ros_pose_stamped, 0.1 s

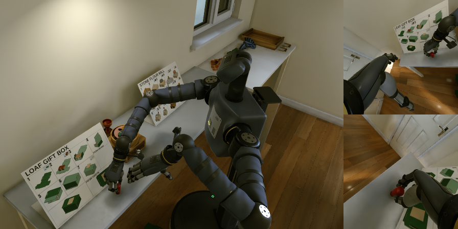R 590 86 849, 0 -1 -100, 51 86 -1, 22, tips 15 26 124, 24 63 126, 6 63 125, -10 40 61, -21 39 56. L 455 284 1137, 0 0 -100, -98 18 0, 96, tips 15 28 114, 21 -121 114, 4 -122 115, -13 -122 112, -29 -118 91. Base. Camera 545 941 1954, -18 -77 -61, -98 17 7
right_pose: {position: {x: 0.5901, y: 0.0864, z: 0.8492}, orientation: {x: 0.267, y: 0.964, z: -0.003, w: 0.000}}
right_gripper: {position: 0.0222}
right_thumb: {thumb_x: 0.0151, thumb_y: 0.0258, thumb_z: 0.1242}
right_index: {index_x: 0.0241, index_y: 0.0632, index_z: 0.1255}
right_middle: {middle_x: 0.0058, middle_y: 0.0628, middle_z: 0.1252}
right_ring: {ring_x: -0.0096, ring_y: 0.0401, ring_z: 0.0614}
right_little: {little_x: -0.0206, little_y: 0.0391, little_z: 0.0556}
left_pose: {position: {x: 0.4546, y: 0.2844, z: 1.1375}, orientation: {x: -0.640, y: 0.768, z: -0.001, w: 0.001}}
left_gripper: {position: 0.0960}
left_thumb: {thumb_x: 0.0153, thumb_y: 0.0276, thumb_z: 0.1141}
left_index: {index_x: 0.0207, index_y: -0.1214, index_z: 0.1142}
left_middle: {middle_x: 0.0042, middle_y: -0.1217, middle_z: 0.1154}
left_ring: {ring_x: -0.0128, ring_y: -0.1217, ring_z: 0.1119}
left_little: {little_x: -0.0286, little_y: -0.1180, little_z: 0.0911}
base: {forward: 0.0000, left: 0.0000, turn_left: 0.000}

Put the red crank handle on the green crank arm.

right_pose: {position: {x: 0.5902, y: 0.0865, z: 0.8501}, orientation: {x: 0.267, y: 0.964, z: -0.003, w: 0.000}}
right_gripper: {position: 0.0076}
right_thumb: {thumb_x: 0.0163, thumb_y: 0.0397, thumb_z: 0.1208}
right_index: {index_x: 0.0228, index_y: 0.0554, index_z: 0.1234}
right_middle: {middle_x: 0.0057, middle_y: 0.0571, middle_z: 0.1226}
right_ring: {ring_x: -0.0096, ring_y: 0.0401, ring_z: 0.0585}
right_little: {little_x: -0.0206, little_y: 0.0391, little_z: 0.0536}
left_thumb: {thumb_x: 0.0152, thumb_y: 0.0274, thumb_z: 0.1142}
left_index: {index_x: 0.0210, index_y: -0.1216, index_z: 0.1141}
left_middle: {middle_x: 0.0042, middle_y: -0.1216, middle_z: 0.1154}
left_ring: {ring_x: -0.0129, ring_y: -0.1219, ring_z: 0.1118}
left_little: {little_x: -0.0285, little_y: -0.1181, little_z: 0.0919}
base: {forward: 0.0000, left: 0.0000, turn_left: -0.001}
